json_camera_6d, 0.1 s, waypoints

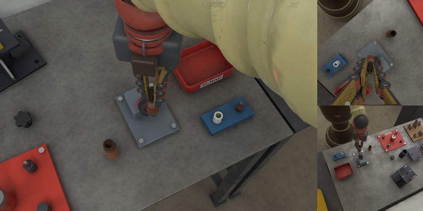R -12 -26 610, 1 44 90, -99 -14 8, 11. Camera 714, -1 -44 -90
{"arm": {"position": [-0.012, -0.026, 0.610], "rotation": [-0.162, 0.887, -0.432, -0.987, -0.141, 0.079], "gripper": 0.011}}

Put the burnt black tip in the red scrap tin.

{"arm": {"position": [-0.012, -0.026, 0.611], "rotation": [-0.176, 0.884, -0.433, -0.984, -0.153, 0.087], "gripper": 0.007}}
